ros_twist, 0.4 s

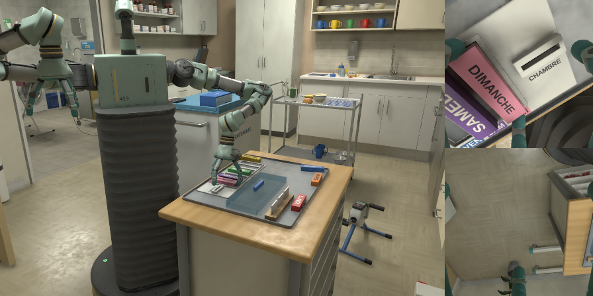R 374 -253 392, 0 0 -100, 0 100 0, 142, tips 0 -82 147, 71 41 147, -71 41 147. L 314 293 41, 17 -21 -96, 63 -73 27, 117, tips 0 66 146, 59 -33 147, -58 -34 147. Base. Camera 1453 -160 584, -88 35 -31, 37 93 0

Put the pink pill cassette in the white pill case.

right_twist: {linear: {x: -0.001, y: 0.001, z: 0.001}, angular: {x: 0.00, y: 0.00, z: 0.00}}
right_gripper: {position: 0.142}
right_thumb: {thumb_x: 0.000, thumb_y: 0.000, thumb_z: 0.000}
right_index: {index_x: 0.000, index_y: 0.000, index_z: 0.000}
right_middle: {middle_x: 0.000, middle_y: 0.000, middle_z: 0.000}
left_twist: {linear: {x: 0.001, y: 0.003, z: -0.002}, angular: {x: -0.05, y: -0.03, z: 0.00}}
left_gripper: {position: 0.102}
left_thumb: {thumb_x: 0.000, thumb_y: 0.000, thumb_z: 0.000}
left_index: {index_x: -0.003, index_y: 0.000, index_z: -0.001}
left_middle: {middle_x: 0.003, middle_y: 0.000, middle_z: 0.000}
cmd_vel: {linear: {x: 0.000, y: 0.000}, angular: {z: 0.000}}
